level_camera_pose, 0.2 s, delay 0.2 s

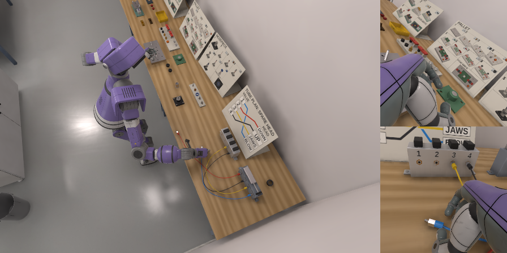R 111 1496 575, 2 90 44, 100 1 -7, 15, tips 17 26 107, 17 68 108, 6 43 74, -10 40 66. L -241 1368 1328, 90 44 -8, -10 2 -99, 16, tips 17 -25 106, 17 -69 108, 6 -43 74, -10 -40 66. Base. Camera 1514, 2 89 45, 100 -2 0
R528874394502590544600501493015t500500500i500500500m500500500r500500500 L440842582590544492490502401016t500500500i500500500m500500500r500500500 B500500500

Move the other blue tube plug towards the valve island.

R529880397502590544600501494007t500505500i501493500m501500500 L440842582590544491490502401016t500501500i501500500m500500499
